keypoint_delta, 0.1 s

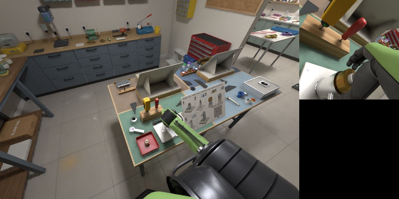R 117 668 441, 21 98 2, -7 -1 100, 68, tips 15 5 124, 24 89 126, 6 88 125, -10 41 66. Base. Head -33 46. Camera 805, 0 72 70, 100 0 0

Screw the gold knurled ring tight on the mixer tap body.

R500501497510498497502499506t500500500i500500500m500500500r500500500 B500500500 E501500
